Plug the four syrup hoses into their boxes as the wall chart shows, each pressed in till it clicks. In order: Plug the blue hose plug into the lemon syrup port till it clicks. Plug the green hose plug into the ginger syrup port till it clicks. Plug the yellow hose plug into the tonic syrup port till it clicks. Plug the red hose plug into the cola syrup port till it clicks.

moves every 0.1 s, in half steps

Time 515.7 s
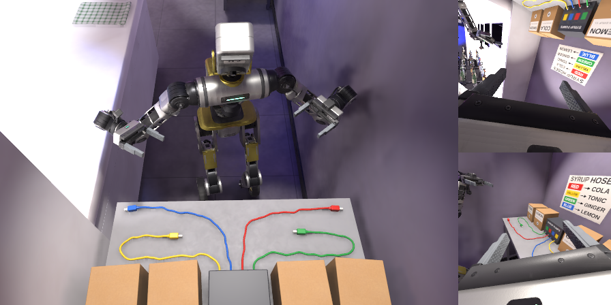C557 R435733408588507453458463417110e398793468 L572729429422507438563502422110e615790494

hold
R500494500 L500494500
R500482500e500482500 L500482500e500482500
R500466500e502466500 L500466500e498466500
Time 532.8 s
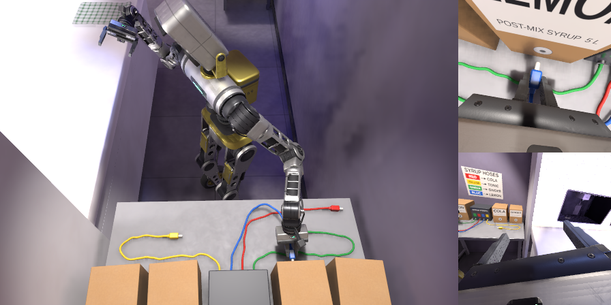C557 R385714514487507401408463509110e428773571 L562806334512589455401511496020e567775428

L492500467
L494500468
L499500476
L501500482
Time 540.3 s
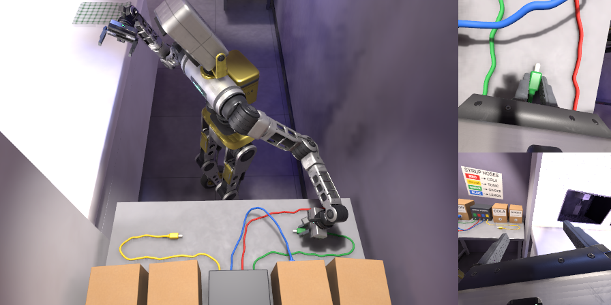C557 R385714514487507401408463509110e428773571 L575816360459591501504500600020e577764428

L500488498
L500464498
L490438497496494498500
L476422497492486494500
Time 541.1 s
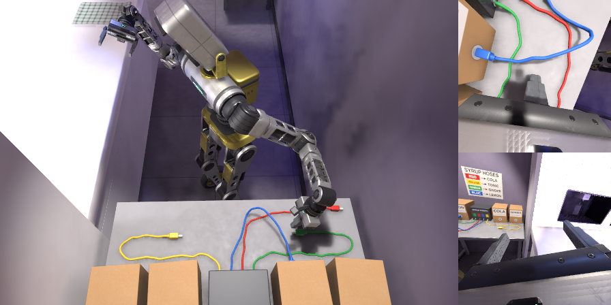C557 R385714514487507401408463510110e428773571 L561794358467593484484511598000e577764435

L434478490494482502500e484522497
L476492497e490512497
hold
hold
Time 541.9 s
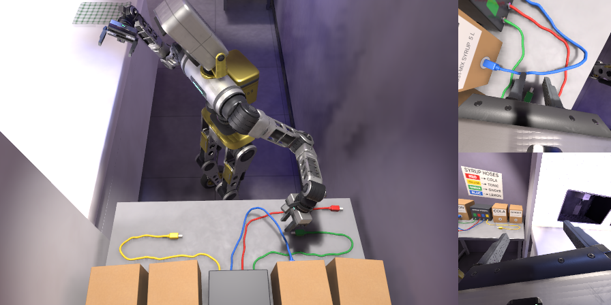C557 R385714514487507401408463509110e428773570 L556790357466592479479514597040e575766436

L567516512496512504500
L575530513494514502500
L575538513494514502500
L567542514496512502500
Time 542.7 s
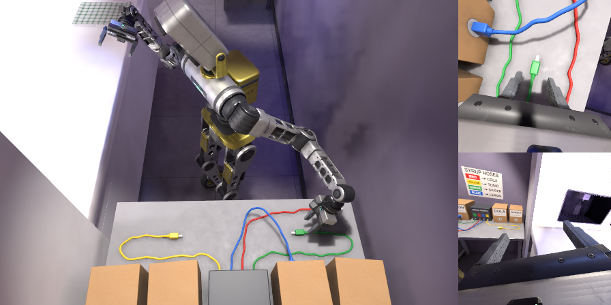C557 R385714514487507401408463509110e428773570 L581803362459589479494520598049e576764439

hold
L500500500500500500500
hold
hold
L492510496508502500494
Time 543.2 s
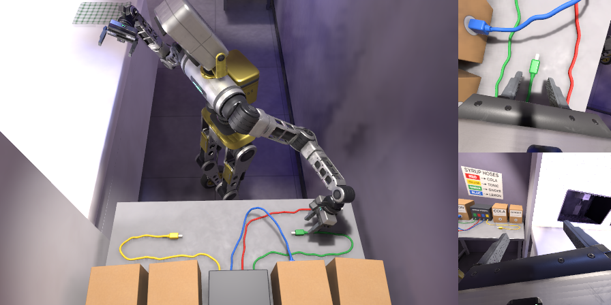C557 R385714514487507401408463509110e428773571 L581804362459589480494519598049e576764439

L485520491516504501500
L483528489522504499500
L481532491524504499500
L480534493518502501500
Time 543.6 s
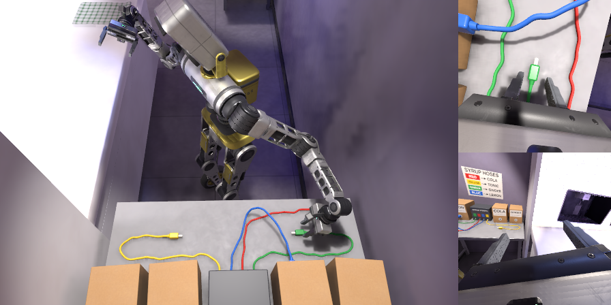C557 R385714514487507401408463509110e428773570 L577811359459591496497503600043e577763431

L482534495510502501500
L486528499
L488520499502500500500
L494512500
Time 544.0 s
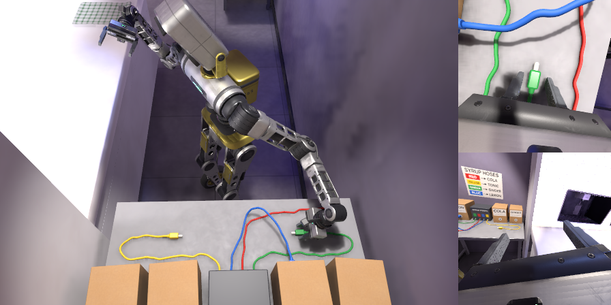C557 R385714514487507401408463509110e428773571 L574816359458591499498500600043e576765429

hold
hold
L500500500
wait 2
L500500500500500500460
L500500500500500500460
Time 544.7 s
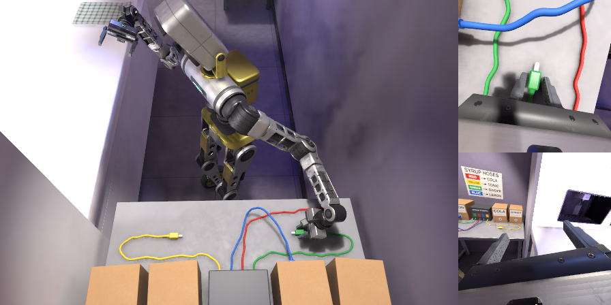C557 R385714514487507401408463509110e428773571 L574816359458591499498500600021e576765429

L500500500500500500468
hold
L500486500
L500462500
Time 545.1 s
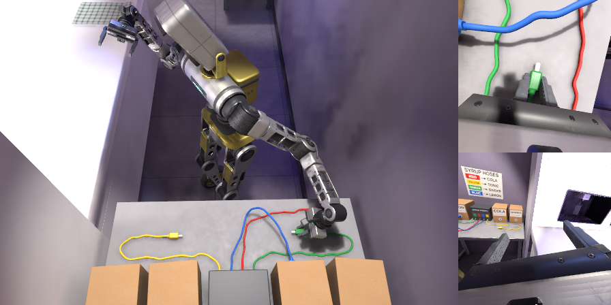C557 R385714514487507401408463509110e428773571 L574814359458591499498500600020e576765429

L496436500496494498500
L488418499490484493500
L470412498487478491500
L446416497486476493500
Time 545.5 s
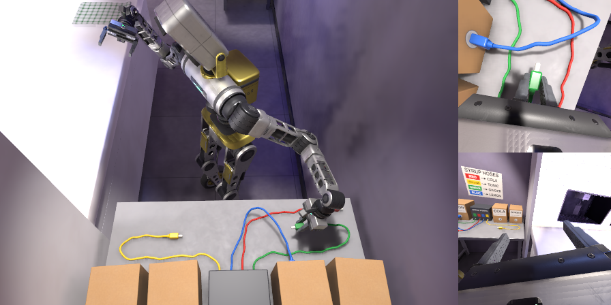C557 R385714514487507401408463510110e428773570 L569797359464593487485508599020e578763434

L424432493488474497500e485520515
L408450492490474499500
L400464492492474500500
L396476492494474502500
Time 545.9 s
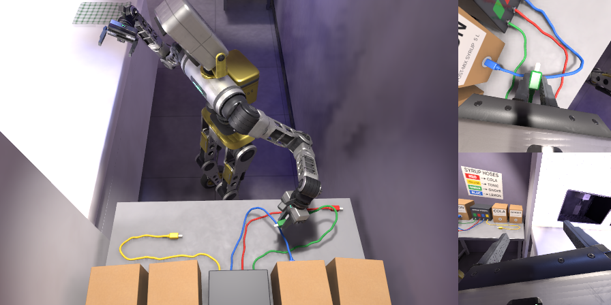C557 R385714514487507401408463510110e428773571 L549787357470592474466515593020e574767436

L392482489494474506500
L392486489496476506500
L392490489498476506500e475528456
L392494489498474508500
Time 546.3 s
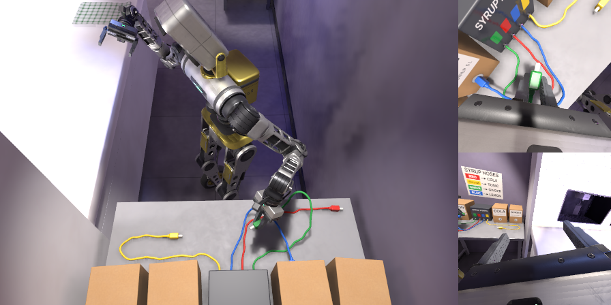C557 R385714514487507401408463510110e428773571 L526784355472590465449517584020e569773430

L390496489499474510500
L390498489501474510500
L393500487501474512500
L393500487503474512500e471498418
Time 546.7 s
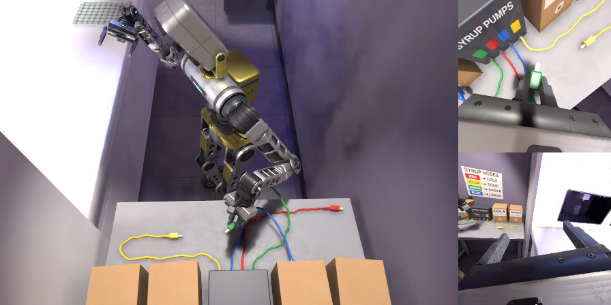C557 R385714514487507401408463509110e428773571 L502784352473588460432512572020e562778415

L391500487503474512500e467492410
L393504487505474512500
L393506485507474512500
L391506485507474512500
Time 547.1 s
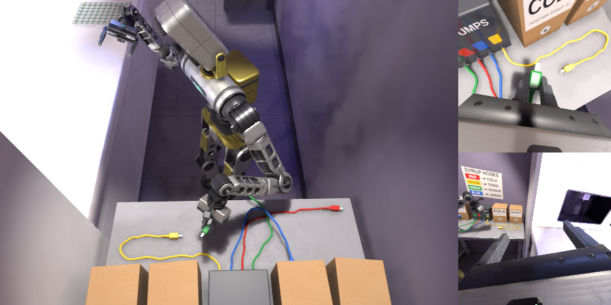C557 R385714514487507401408463510110e428773571 L479785349474587458418503558020e551777396

L393508485507474512500
L393508485507474514500
L393510485509474513500
L391514483509474513500
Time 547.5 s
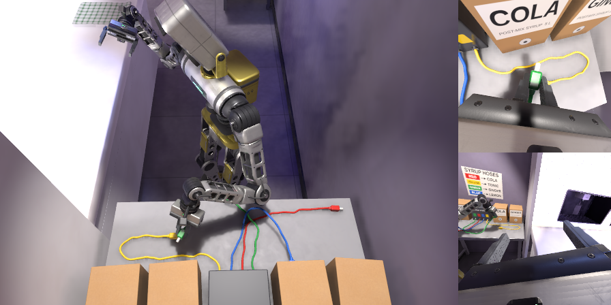C557 R385714514487507401408463510110e428773571 L456786346475587458409493540020e530779386

L391516481509474513500
L393518481509474511500
L393520479507474510500
L393524479507476510500
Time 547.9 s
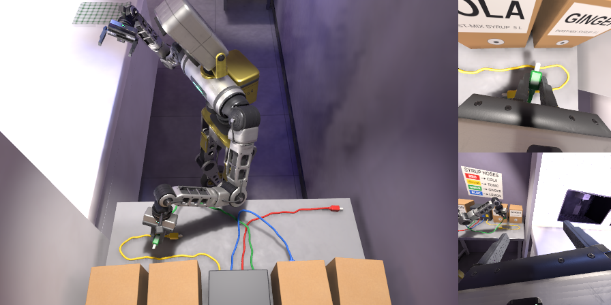C557 R385714514487507401408463510110e428773571 L433790341477587457403484521020e507779385

L397530476507474510500
L402536472507474508500
L414544469506476506500
L430554468506478506500
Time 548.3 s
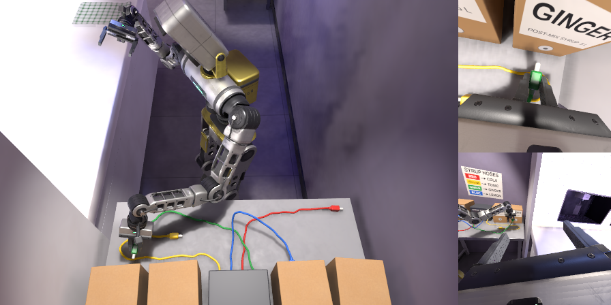C557 R385714514487507401408463510110e428773571 L413798334481588457402479501020e487775387

L454554469506482506500
L477548477504488504500
L495534486502494502500
L498516494
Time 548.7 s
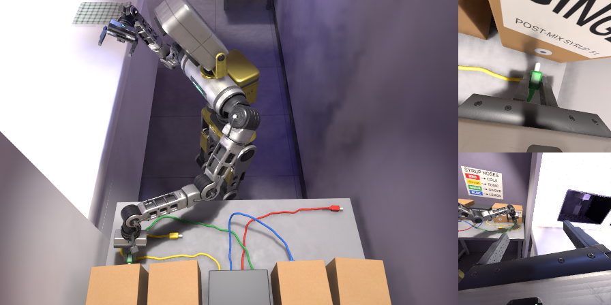C557 R385714514487507401408463510110e428773571 L409806329482588457403477493020e480771388

L500506498
hold
hold
hold
L495498490500498500500
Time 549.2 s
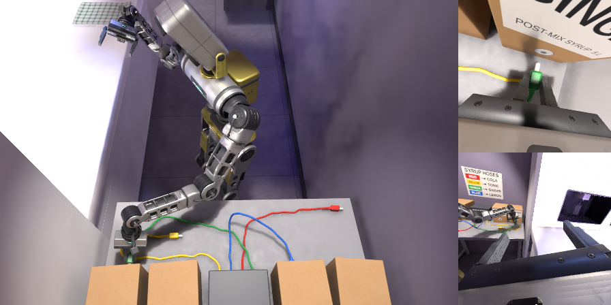C557 R385714514487507401408463509110e428773571 L409807329482589457403477493020e481771388

L489496477
L491498475
L499500480
L503500482
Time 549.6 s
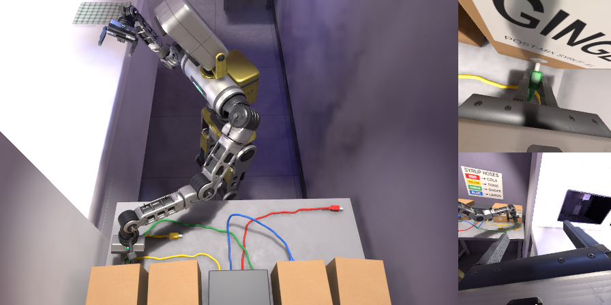C557 R385714514487507401408463510110e428773571 L408807324483589457403477493020e478768386

L501498480
L501498478
L501500476
L502500472
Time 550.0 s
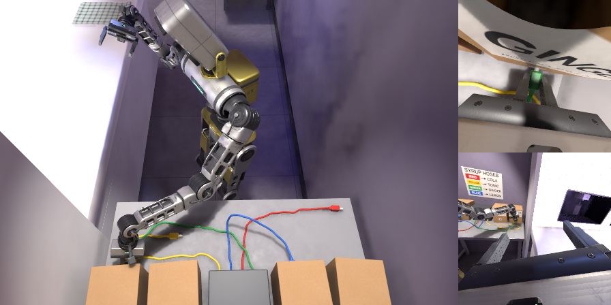C557 R386714515487507401408463510110e428773571 L408806321483589458403478493020e477765385

L502500474
L502500474
hold
hold
hold
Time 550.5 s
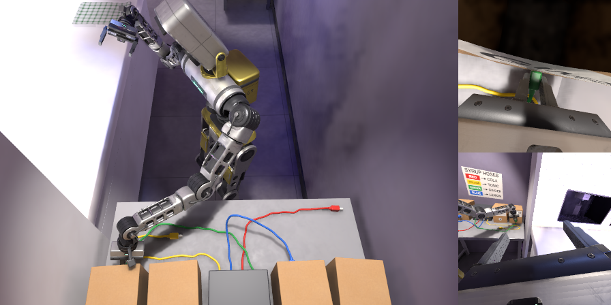C557 R386714515487507401408463510110e428773571 L408806319483589458403478493020e476764384

L500500494
L500500502
L500500504
L500498504
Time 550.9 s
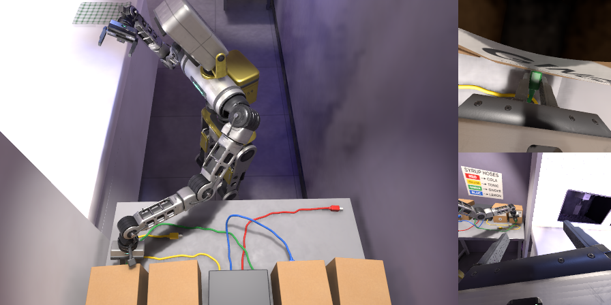C557 R385714514487507401408463509110e428773570 L408806319482589457403477493020e477765384

hold
hold
L500498504500500500539
hold
hold
